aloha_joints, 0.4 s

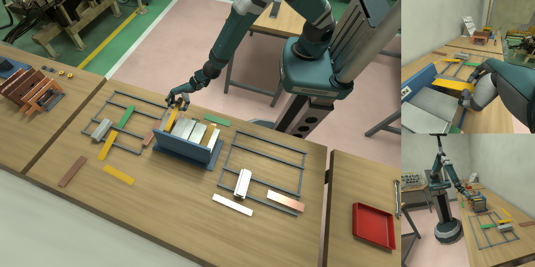R joints -29 44 110 -25 54, 593 340 142, 12 62 -77, 98 -19 0, 11, tips 17 28 107, 18 64 108, 7 44 67. Torso joints 743. Base. Camera 382 833 842, 10 -49 -87, -98 -19 -1
[-0.511, 0.766, 1.916, -0.445, 0.938, 0.11, 0.017, 0.028, 0.107, 0.018, 0.064, 0.108, 0.007, 0.044, 0.067, 0.743, 0.000, 0.000, 0.000]

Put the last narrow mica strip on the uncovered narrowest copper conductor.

[-0.509, 0.821, 1.938, -0.596, 0.908, 0.08, 0.018, 0.030, 0.105, 0.018, 0.060, 0.107, 0.007, 0.044, 0.067, 0.743, 0.000, 0.000, 0.000]
